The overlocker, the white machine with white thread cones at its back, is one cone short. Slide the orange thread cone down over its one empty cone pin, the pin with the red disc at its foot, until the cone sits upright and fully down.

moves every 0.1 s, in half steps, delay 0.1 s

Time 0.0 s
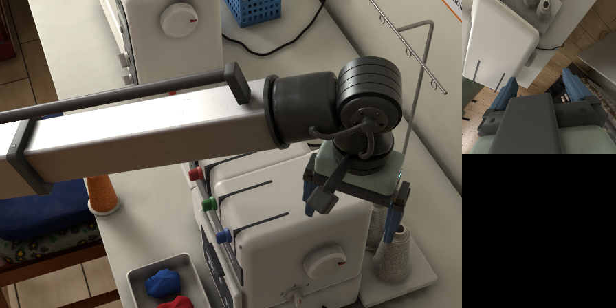C550 R536699388500600500591500458094e513650391

hold
R488500505502500500500
R467500514504500498500
R443500522506498496500
R422502529510496497500
R408504534512496497500
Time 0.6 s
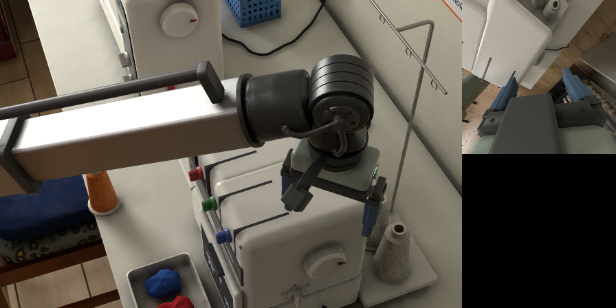C550 R525699393502600505591500459094e500650393

R402502534512498495500
R402500536512498495500
R397500538512498497500
R397502540512496497500
R397502540512496495500
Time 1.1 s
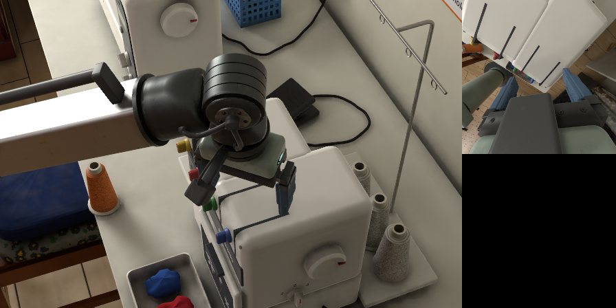C550 R498699402506598516592501462094e471652396

R401502538512496495500
R403506538514498497500
R403514542514498497500
R407520544514496495500
R407526546514496495500
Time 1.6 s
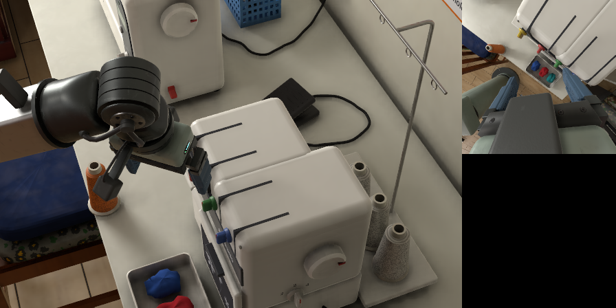C550 R471702413510595528593501464094e443658400

R409532546514496495500
R415540549514496497500
R423550551512496497500
R429558554512498495500
R434566556514498495500
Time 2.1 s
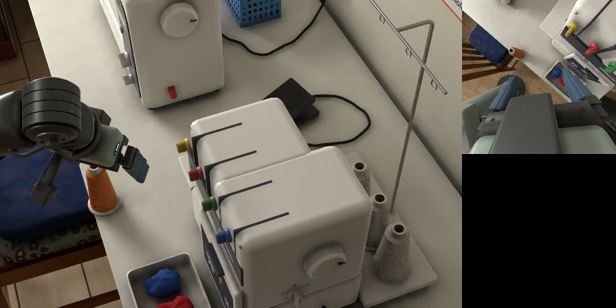C550 R449714427513591540594501467094e418672407

R445572553512496497500
R451578553512496497500
R459582552512498495500
R465586552510498495500
R473580546508498497500
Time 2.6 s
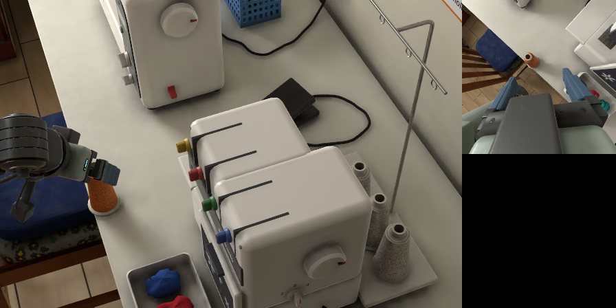C550 R435738443516584551595500470094e403694414

R481570541508498498500
R486552529506498498500
R491534519504498498500
R495520512
hold
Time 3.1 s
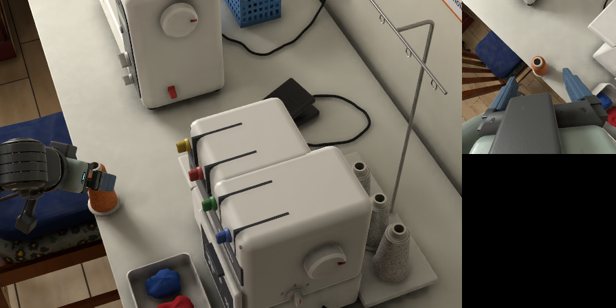C550 R433749449516582555596500471094e399706418

R498502500
hold
R500500500
hold
R500500500500500500496
R502510506
R505524518500500500489
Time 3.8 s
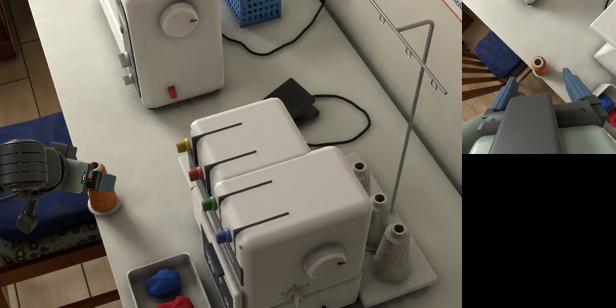C550 R432749449516582555596500471094e399707418

R510540529
R514552537500500500492
R514554539
R510548535500500500497
R508540529
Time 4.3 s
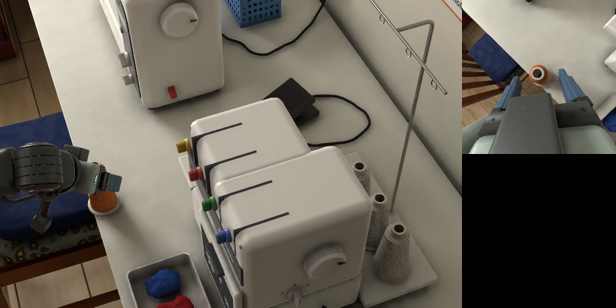C550 R435761458516582555596500472075e401718426

R507532520
R505522514
hold
hold
R500500500500500500460
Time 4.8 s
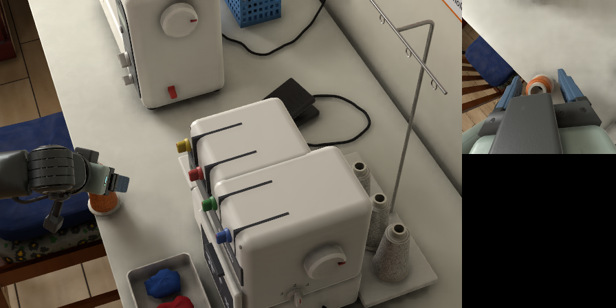C550 R437767462516582555596500471075e402721429

R500500500500500500460
R500500500500500500460
hold
R500500500500500500460
R500500500500500500460
R500500500500500500460
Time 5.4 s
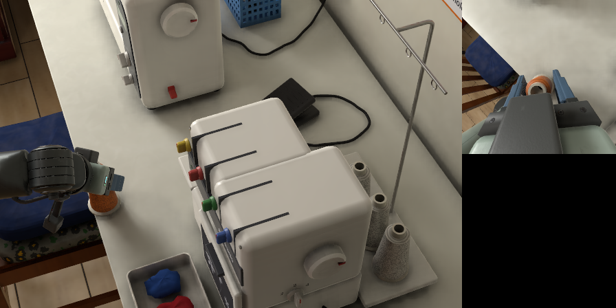C550 R437767462516582555596500471047e403721429

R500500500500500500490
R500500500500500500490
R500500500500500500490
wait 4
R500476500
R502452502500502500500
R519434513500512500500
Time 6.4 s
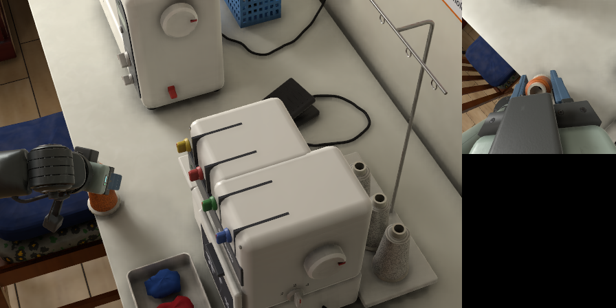C550 R437764462516582555596500471046e403717429

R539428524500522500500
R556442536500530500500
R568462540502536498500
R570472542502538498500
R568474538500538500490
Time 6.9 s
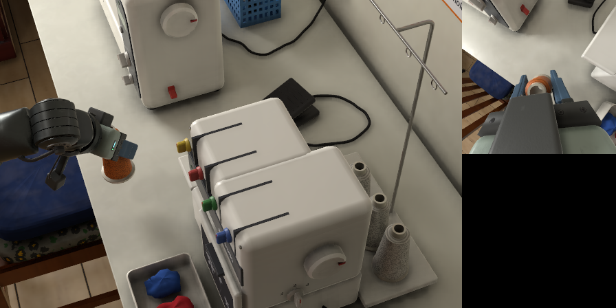C550 R450749470530582549586500448036e409706440

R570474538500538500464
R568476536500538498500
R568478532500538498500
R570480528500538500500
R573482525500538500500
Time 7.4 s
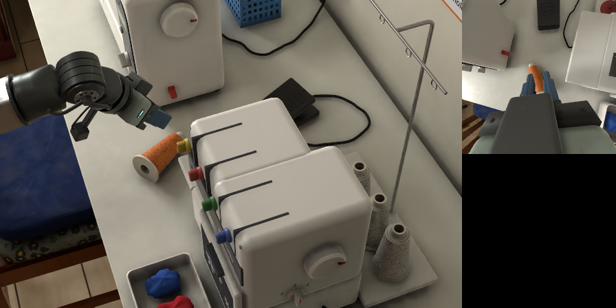C550 R468743480545582535562500422011e420700455

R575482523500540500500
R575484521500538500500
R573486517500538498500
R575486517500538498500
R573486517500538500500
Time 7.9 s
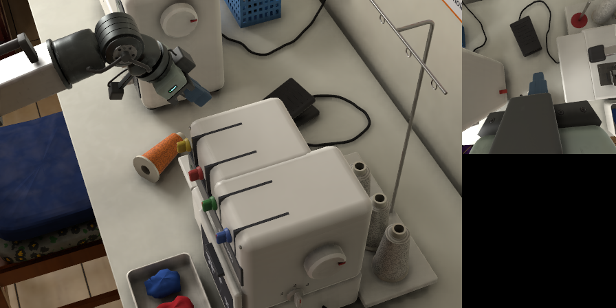C550 R488738486555582517530500405000e436696469

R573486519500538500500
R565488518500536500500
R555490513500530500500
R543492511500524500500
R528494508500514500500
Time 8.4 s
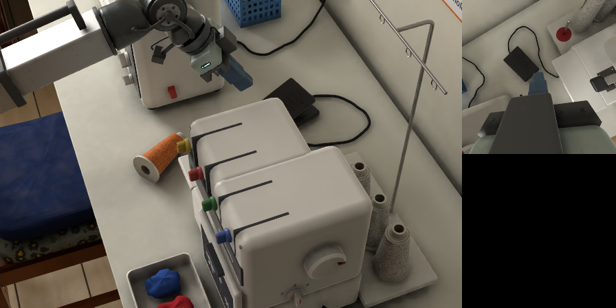C550 R506735490557582499498500400000e451693482

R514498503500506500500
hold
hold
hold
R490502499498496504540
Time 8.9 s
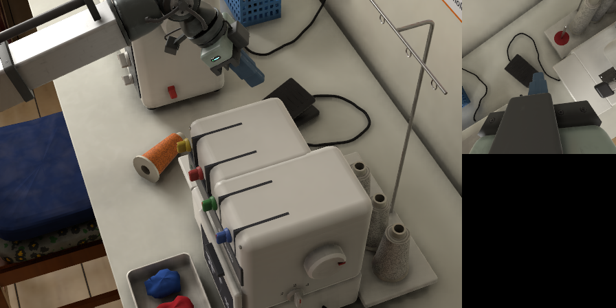C550 R509735491557582496494500400000e453692484

R476502499497488510540
R462504496495482516540
R454506493493478520540
R450508493493474522540
R448508491493472524540
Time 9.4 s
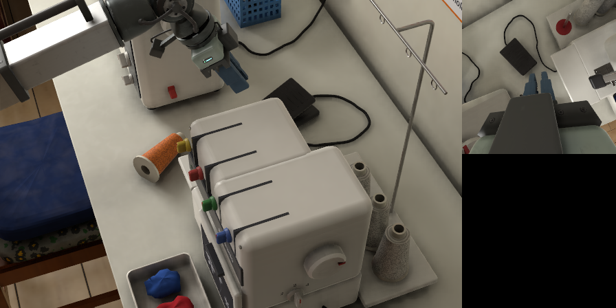C550 R499736489545589501511495401021e450690480

R446508491491472523540
R446508491491472523540
R448512491491472523540
R452514491491474523540
R454518491493474524537
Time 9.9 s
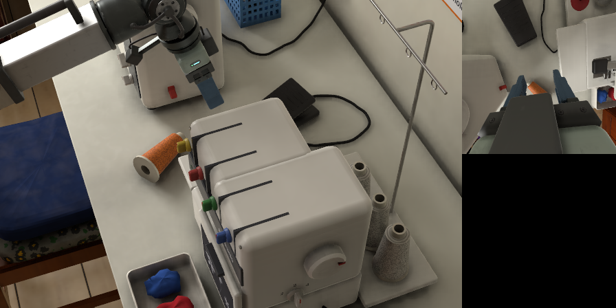C550 R485739487524597502538492408066e448689477

R456520491493472524500
R458524493491472523500
R458526493490472525500
R462528494491474523500
R466530494491474523500
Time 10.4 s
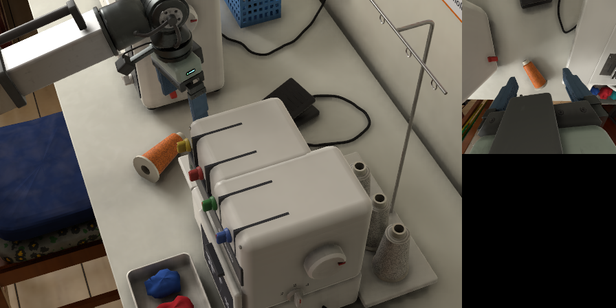C550 R474745485503600497562496421094e449693478

R466534496491472523500
R470534496493474524500
R474532496493478522500
R480530497493480518500
R486522497495486512500
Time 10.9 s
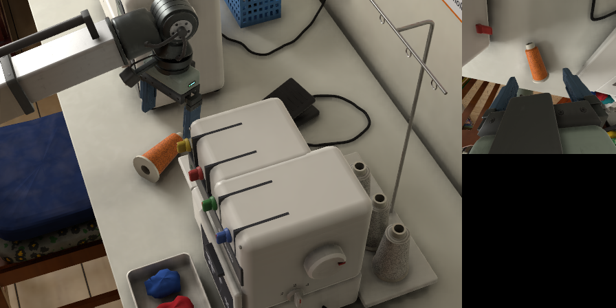C550 R466755484484598487579505439094e452702481

R492512500498492508500
R496508500498496504500
R498504500500498502500
hold
R500500500500500500500
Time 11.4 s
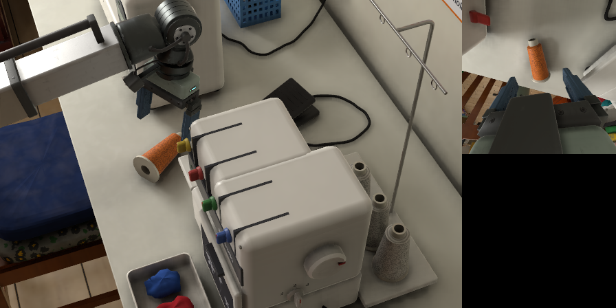C550 R465756483481597486580507441094e453704482

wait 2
R500518502500500500496
R500538506500500500488
R500554508500498500500
R498560508500498500484
R498558508
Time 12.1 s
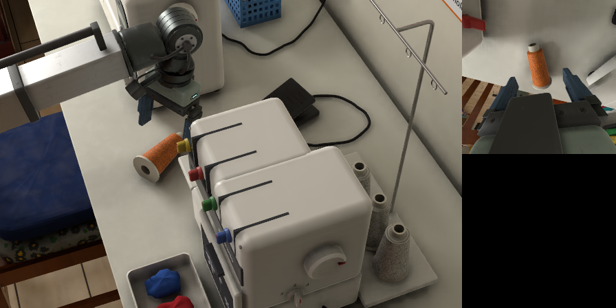C550 R465765485481597486581507442086e452713484

R500550508500500500494
R500540506
R500530504
R500518502
hold
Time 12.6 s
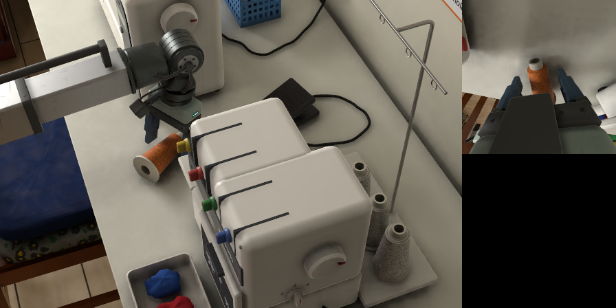C550 R464777486481597486581507442076e452722485

hold
R500500500500500500460
R500500500500500500460
R500500500500500500460
R500500500500500500460
R500500500500500500460
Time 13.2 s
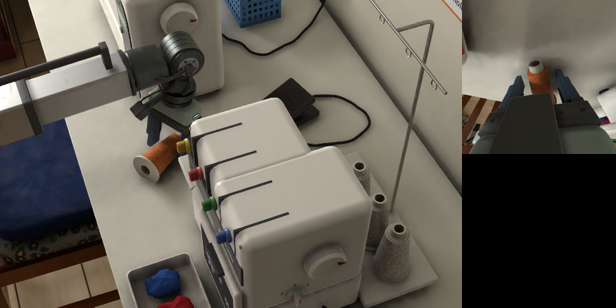C550 R464777486481597486581507442058e452722485

R500500500500500500460
R500500500500500500490
R500500500500500500490
R500500500500500500490
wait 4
R500478496
R502452492500502498500
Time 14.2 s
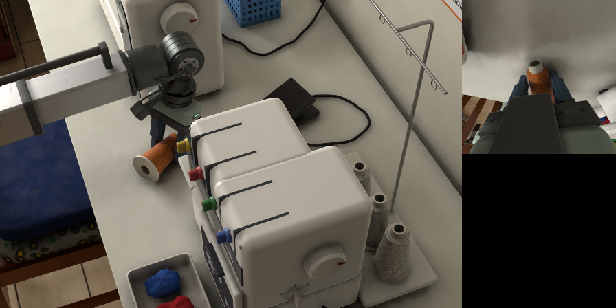C550 R464776486481597486581507442049e452720485

R510428493502510494500
R522418495505518490500
R532428500507524486500
R538442504507530484500
R542452507509532483500
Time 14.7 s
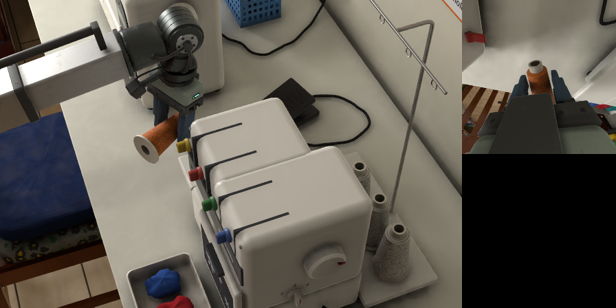C550 R471756485489599493569502428049e454703481

R544456507509532483500
R544460505507532482500
R546464505507532482500
R546466505507532480500
R546466503505532480500
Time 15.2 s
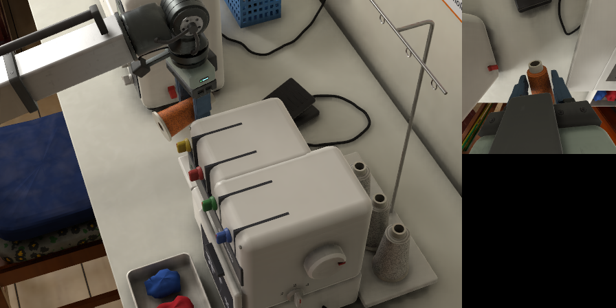C550 R482747487504600501547499412049e457693478

R546472503505532480500
R548476501503532480500
R548476501503532480500
R548478501503532480500
R548482501501532480500
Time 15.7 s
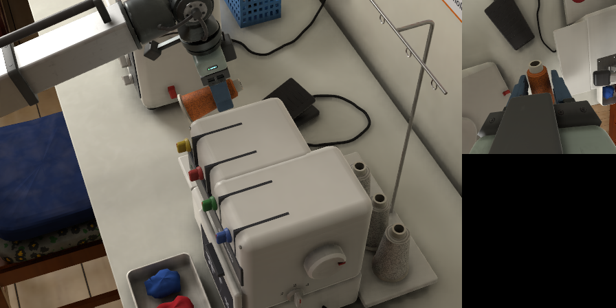C550 R495739487522597501518497402049e459688479

R550484501499534478500
R548486501501532480500
R546486499501530480500
R548486499501532480500
R544486499499530480500
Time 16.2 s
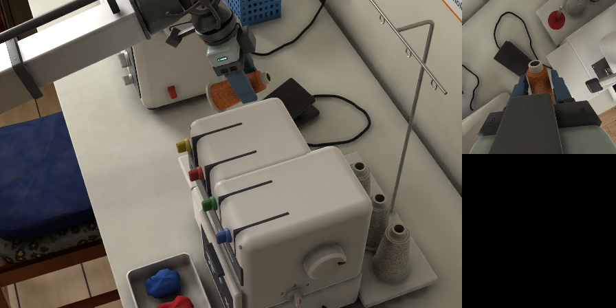C550 R509735487541591491484498401049e463688484

R538488498499526484500
R528490500501518488500
R518494499500510492500
hold
R502500500500502500500
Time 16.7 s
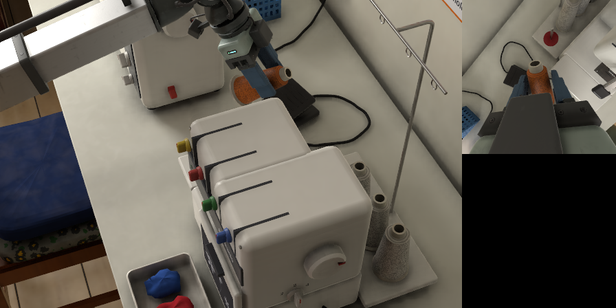C550 R516733487548587485469500405049e466688487

hold
hold
hold
R506498496496506496500
R517498491495512492500
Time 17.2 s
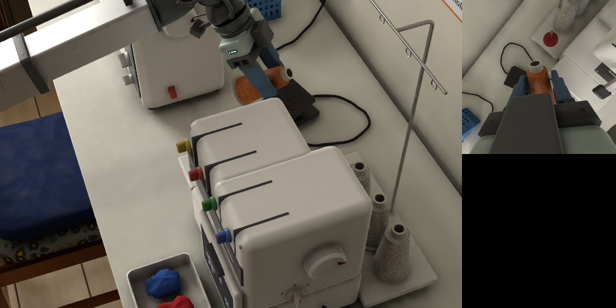C550 R516733487548586483467499406049e466689488

R527498486493518488500
R531496482489524485500
R537496478487528483500
R540496476487530483500
R537496478487528483500
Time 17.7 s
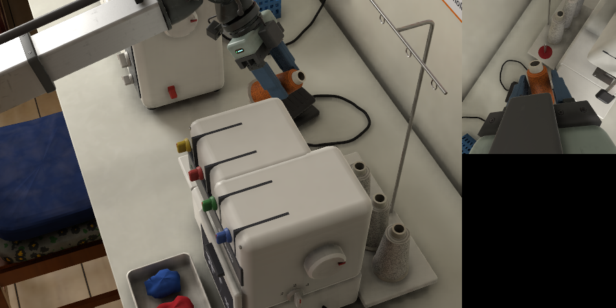C550 R525732482553576464447497415049e472693493

R535496478485528483500
R531498478483528483500
R531500478483530483500
R527498478483528485500
R526498476483528485500
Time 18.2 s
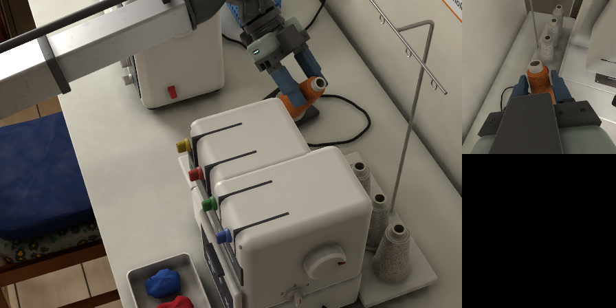C550 R533732477552563442428496431049e482700501

R525500478481528485500
R523500477481526487500
R519498477479526489500
R517500477479528489500
R517502479479528487500
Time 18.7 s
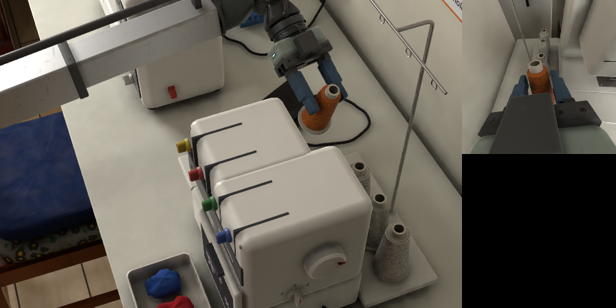C550 R540732470539542418411495455049e495710507

R515502479479526489500
R513502481479526491500
R511502481479526491500
R511502483479524491500
R507504484482520493500
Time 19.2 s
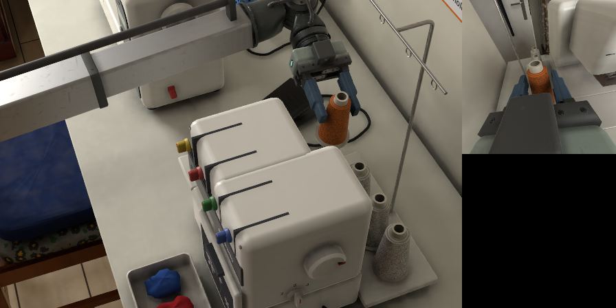C550 R544732464520521404402498479049e509721509

R505502490488514495500
R502500492492508498500
hold
R500500498498502500500
R500500500
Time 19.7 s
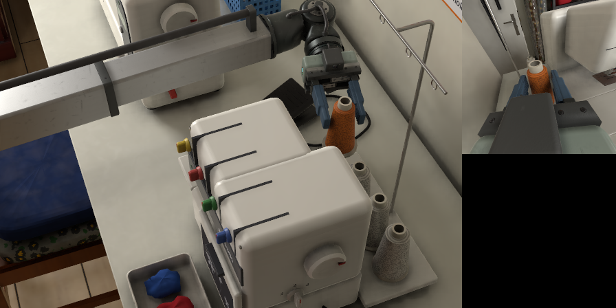C550 R544733463514514402401499486049e513725509

hold
hold
R498510496
R498518492
R498526494
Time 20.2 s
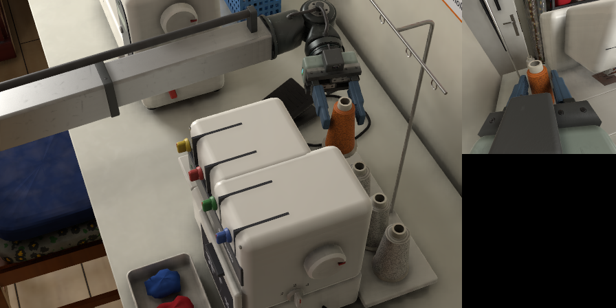C550 R544734462513514402401499486049e513727508

R498530498
R500538502
R500546502
R500552502
R500552500
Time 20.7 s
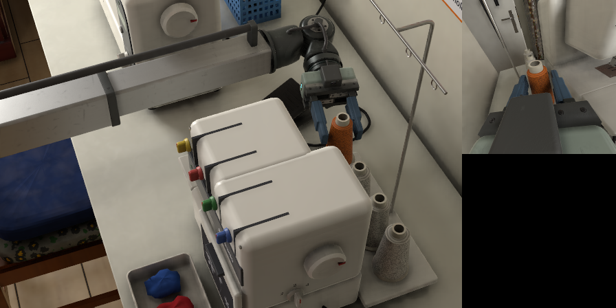C550 R544744462513513402401499486049e513737508

R500544500
R500532498
R500520500
R500510500
hold
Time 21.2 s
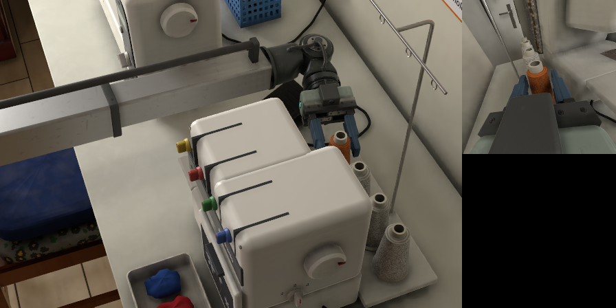C550 R544753462513513402401499486049e513744508

R500504500502500500500
hold
hold
R500504500500500500522
hold
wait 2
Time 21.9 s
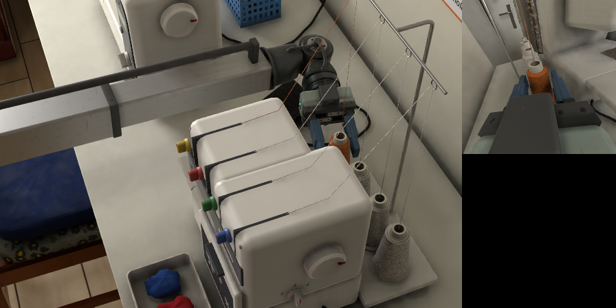C550 R544754462513513402401500486053e513744508

hold
hold
R500488502
R500470504
R500450508502500500500
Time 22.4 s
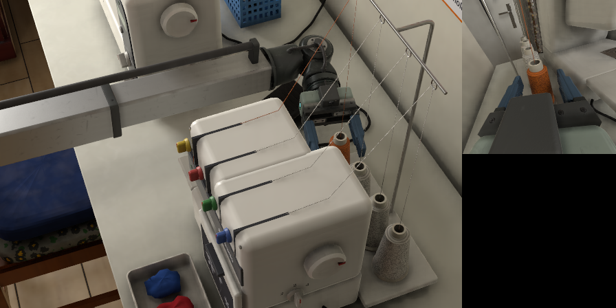C550 R544752462513514402401500486071e513741509

R497430512504500500500
R497422518512500501510
R496418526522500503500
R496428530528500504518
R494438530528500504500
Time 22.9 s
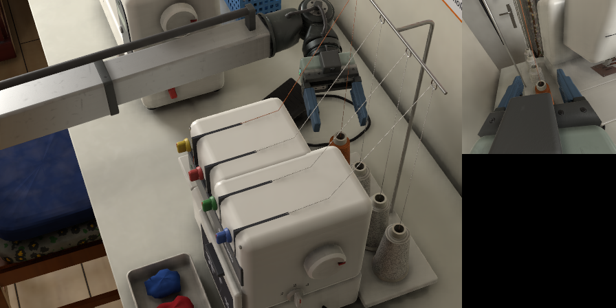C550 R543733467513525404401500486071e513716512

R496450528526500504522
R497464522520500503500
R499476514514500501506
R500490508
R500496504502500500500
